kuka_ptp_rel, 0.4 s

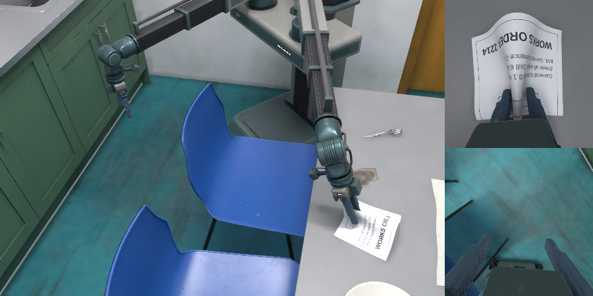R joints -15 179 209 0 -90 15, 814 32 741, 0 0 -100, 0 -100 0, 80. L joints 56 174 197 -22 -80 67, 427 896 761, -21 35 -91, 85 53 0, 22. Torso joints 491. Camera 1038 1354 1756, -30 -64 -71, -87 49 -7

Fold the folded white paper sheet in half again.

L: PTP_REL {A1 -0.63, A2 -1.3, A3 -1.3, A4 -1.99, A5 0.28, A6 0.80}
L: GRIP(15.7)
